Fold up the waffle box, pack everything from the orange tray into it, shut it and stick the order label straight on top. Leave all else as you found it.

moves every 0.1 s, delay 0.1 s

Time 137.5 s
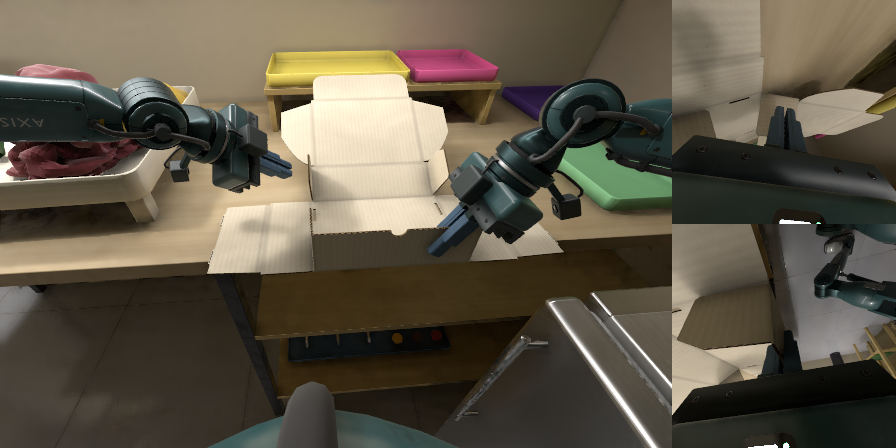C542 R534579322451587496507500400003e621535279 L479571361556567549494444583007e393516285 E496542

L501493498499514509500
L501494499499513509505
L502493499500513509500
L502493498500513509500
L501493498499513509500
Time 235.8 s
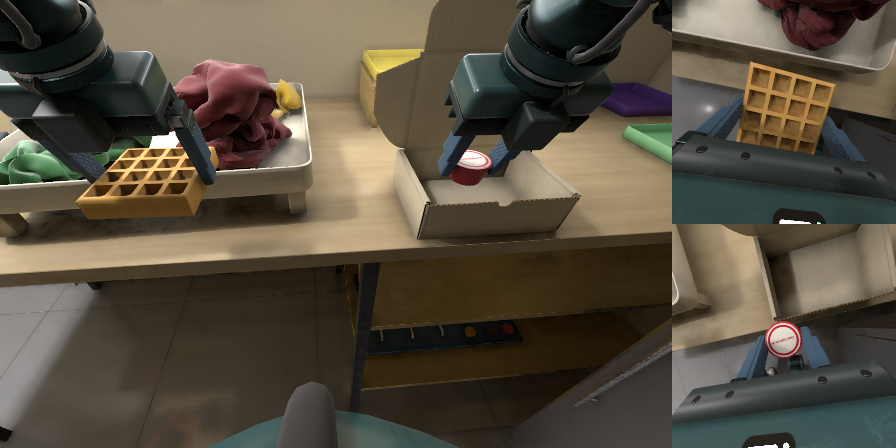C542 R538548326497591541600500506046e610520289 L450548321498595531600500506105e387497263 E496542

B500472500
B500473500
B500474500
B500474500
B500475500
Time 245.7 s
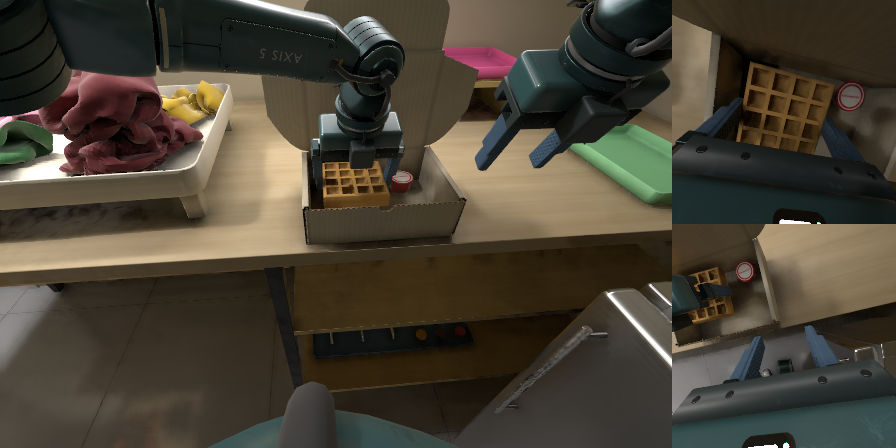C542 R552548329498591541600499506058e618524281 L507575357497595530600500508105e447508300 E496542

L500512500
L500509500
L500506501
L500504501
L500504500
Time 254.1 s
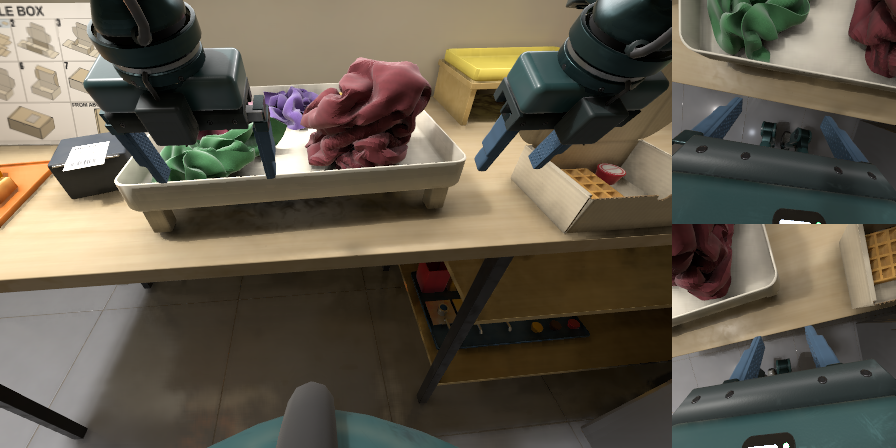C542 R552548329498591541600500506058e618524281 L466548324498595530600500507110e400492273 E496542

B501541499
B500540499
B500541500
B500541500
B500541500
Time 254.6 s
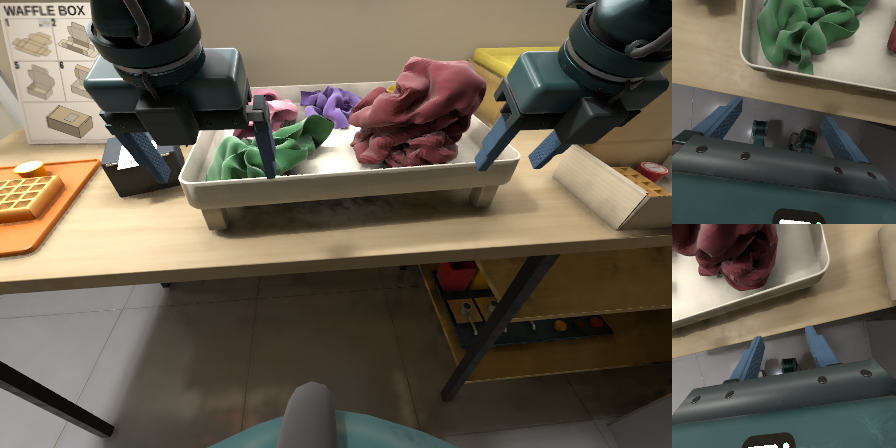C542 R552548329498591541600500506058e616524281 L466548324498595530600500507110e397492273 E496542

B500541500
B501541500
B501540499
B500540499
B500540500
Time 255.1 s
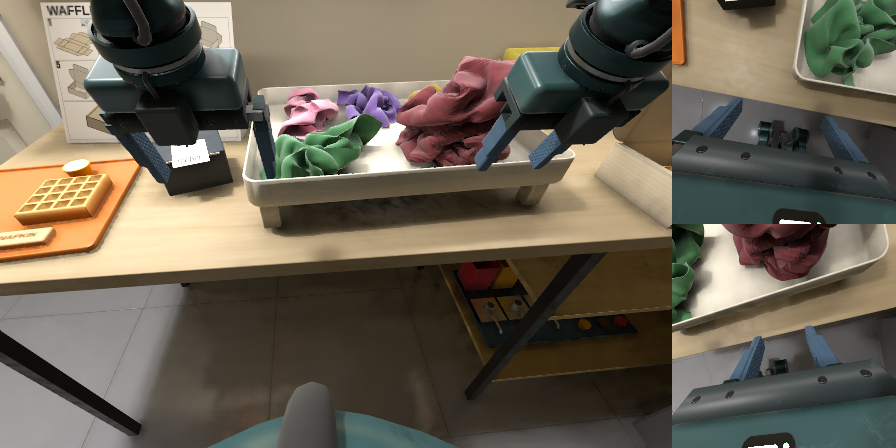C542 R552548329498591541600499506058e616524280 L466548324498595530600500507110e398492273 E496542

B500540500
B501540500
B501539500
B500539500
B500539500
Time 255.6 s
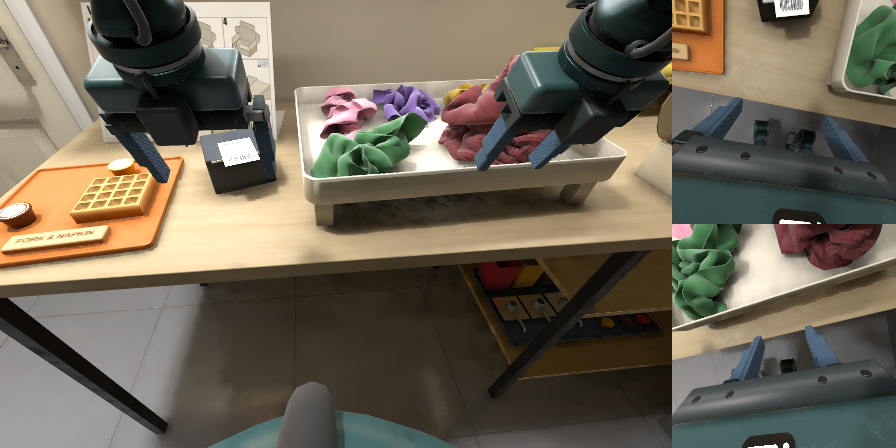C542 R552548329498591541600499506058e616524280 L466548324498595530600500507110e398492273 E496542

B500538500
B500537499
B500536499
B501536500
B501535500
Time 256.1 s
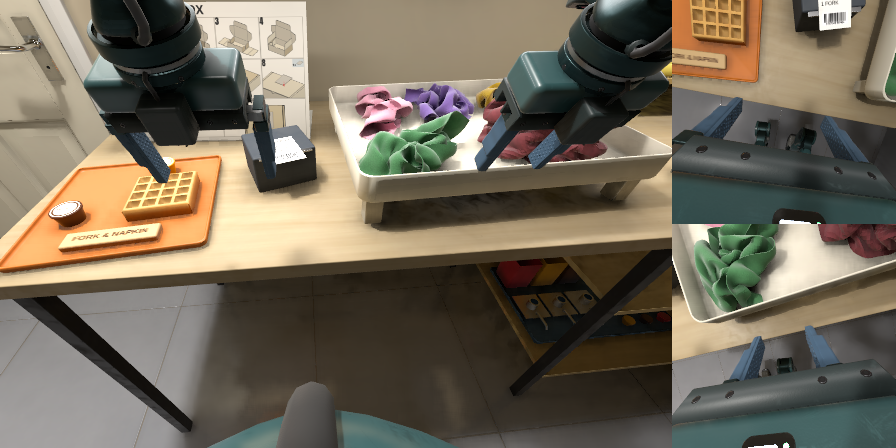C542 R552548329498591541600499506058e618524281 L466548324498595530600500507110e400492273 E496542

B500535500
B500533500
B500532500
B500532500
B500531500
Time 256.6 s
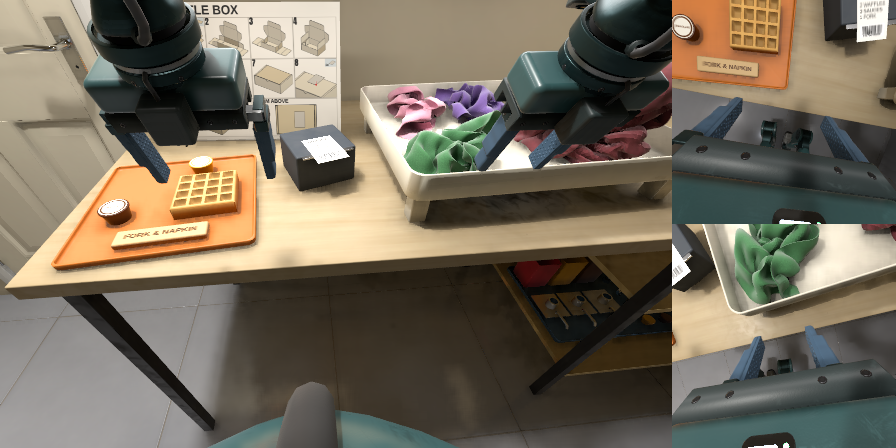C542 R552548329498591541600499506058e617524280 L466548324498595530600500507110e398492273 E496542

B501530499
B501529499
B500528500
B500527500
B500526500
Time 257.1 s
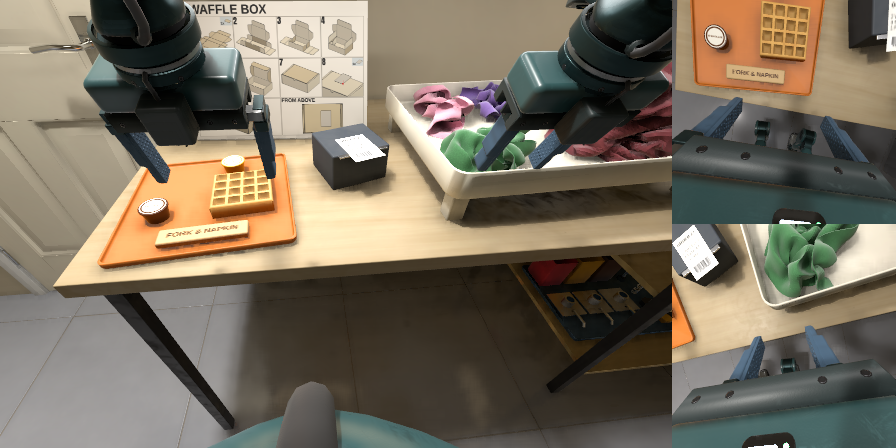C542 R552548329498591541600499506058e618524281 L466548324498595530600500507110e400492273 E496542

B500525500
B500524500
B500523500
B500522500
B501520500
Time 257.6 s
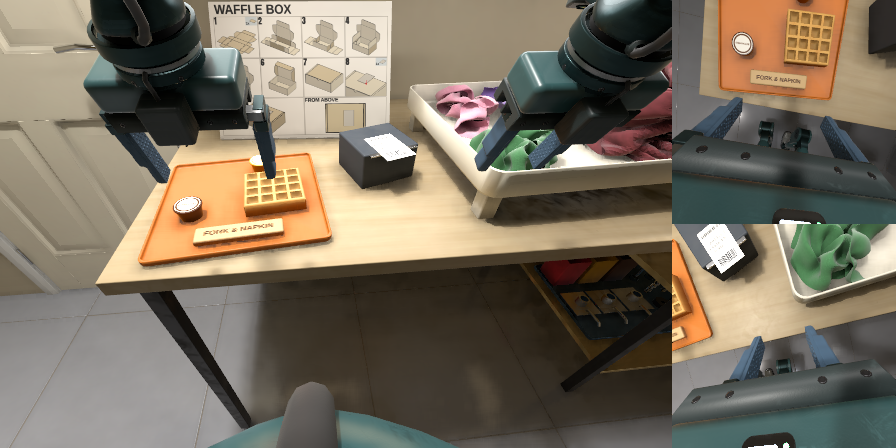C542 R552548329498591541600499506058e618524281 L466548324498595530600500507110e400492273 E496542

B501519500
B500518500
B500517500
B500515500
B500514499
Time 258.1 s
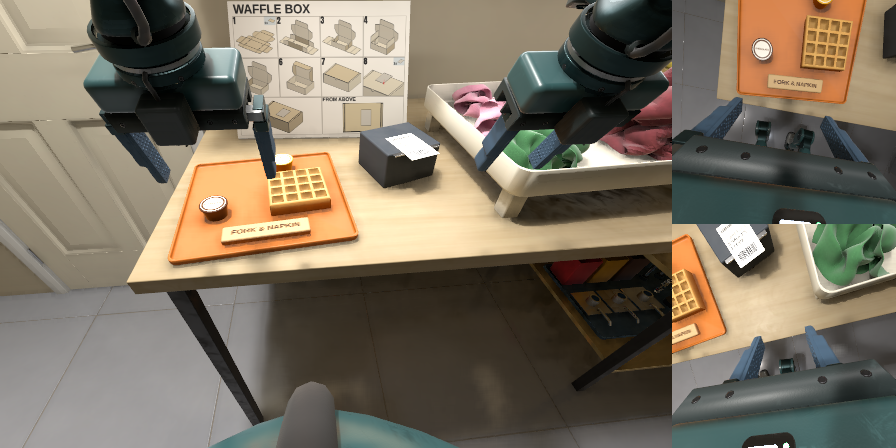C542 R552548329498591541600499506058e618524281 L466548324498595530600500507110e399492273 E496542

B500513499
B500511500
B500510501
B500509500
B500507500
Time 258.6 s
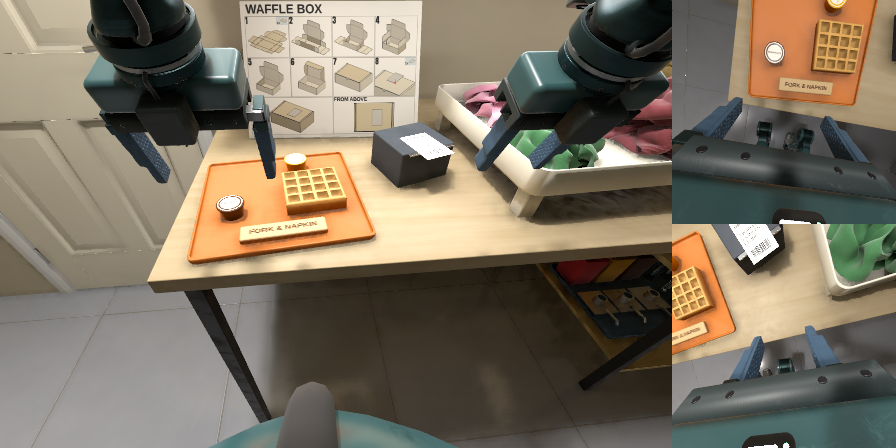C542 R552548329498591541600500506058e618524281 L466548324498595530600500507110e399492273 E496542

B500506500
B500505500
hold
B500501500
hold
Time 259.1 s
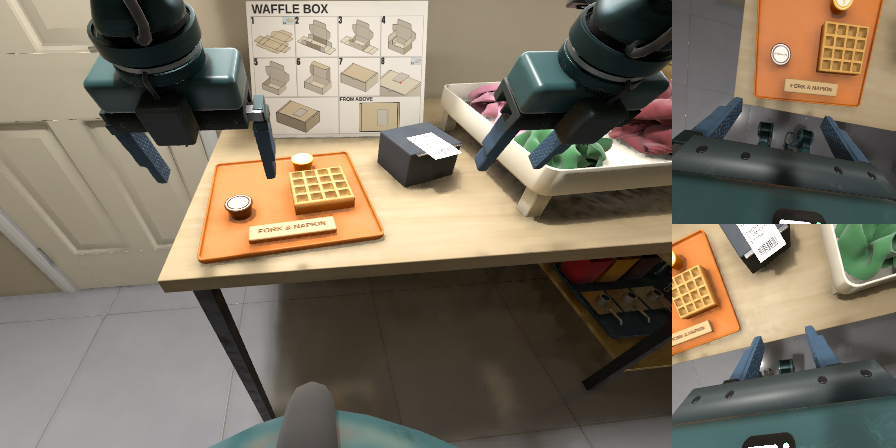C542 R552548329498591541600499506058e618524281 L466548324498595530600500507110e400492273 E496542

hold
L507505511500498500500
L515509521500497500500
L519512525500497500500
L518512525500496500500
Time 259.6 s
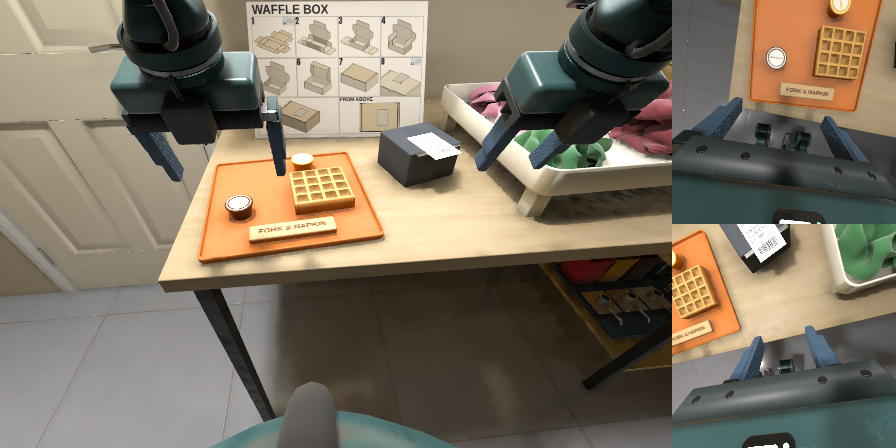C542 R552548329498591541600499506058e618524281 L470551329497595530600500510110e406492279 E496542

L518512525500496500500
L518512525501497500500
L518512525501497500500e525504516
L517512525501497500500
L516513522501497500500
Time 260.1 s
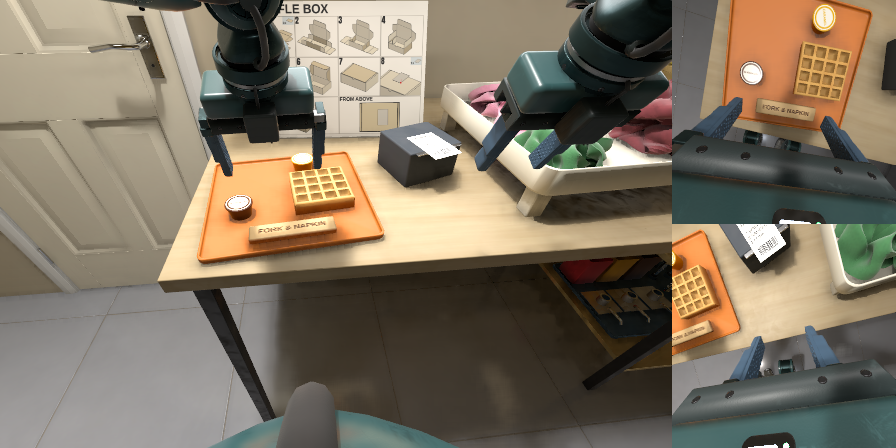C542 R552548329498591541600499506058e618524281 L480558343494595530599501517110e421495289 E496542

L514515520500498500500
L513515519500499500500
L512516519500499500500
L512517519501499500500
L512517519501499499500
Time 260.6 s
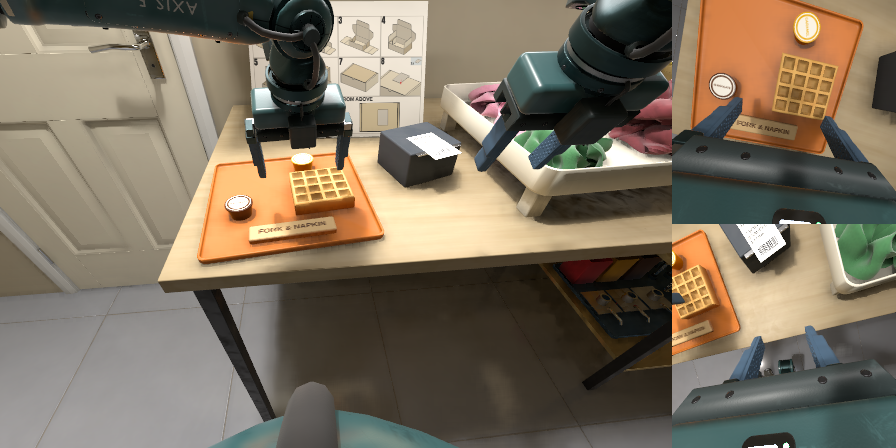C542 R552548329498591541600499506058e618524281 L487566354493595529598501520110e431502296 E496542

L512516518500499499500
L512515517500499500500
L508509511
hold
hold
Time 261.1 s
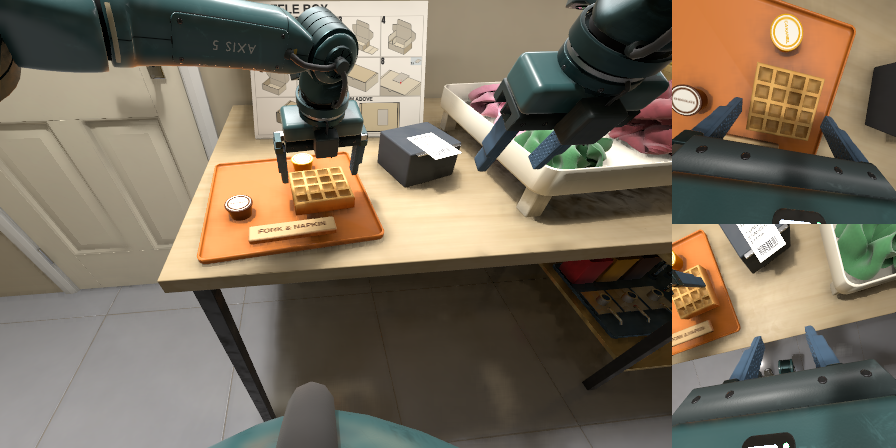C542 R552549329498591541600499506058e618524281 L493573362493595529598501522110e438508300 E496542

hold
hold
L499508502
L498515504
L498515504
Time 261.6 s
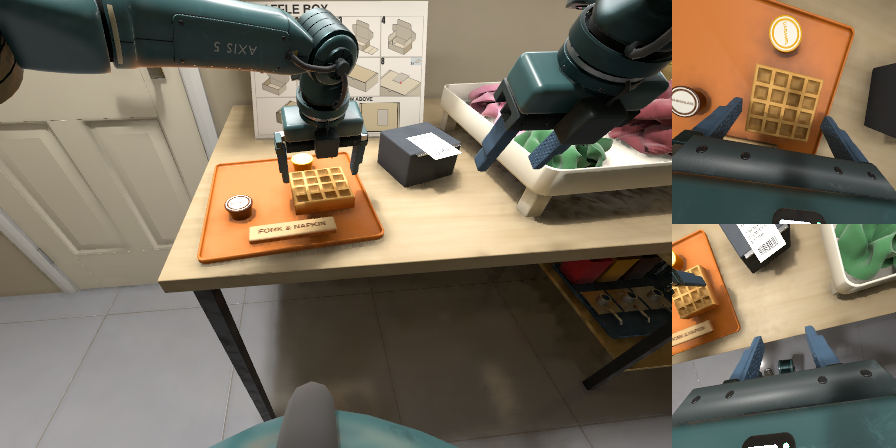C542 R552548329498591541600499506058e618524281 L493575363493595530598500522110e438510301 E496542

L499510503
L499509502
L500509501
L500509501
L500508501
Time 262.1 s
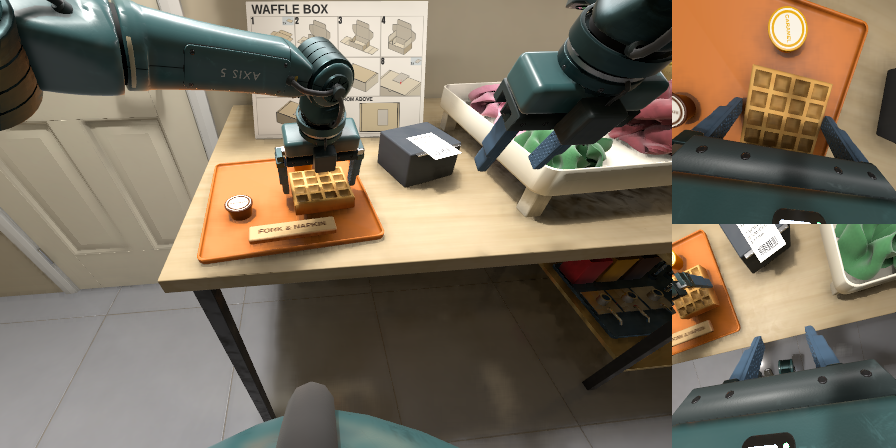C542 R552548329498591541600499506058e618524281 L492581364493595530598500522110e438512302 E496542

L500505501
hold
L500500500
L500500500500499500490
hold
L500500500500500500500
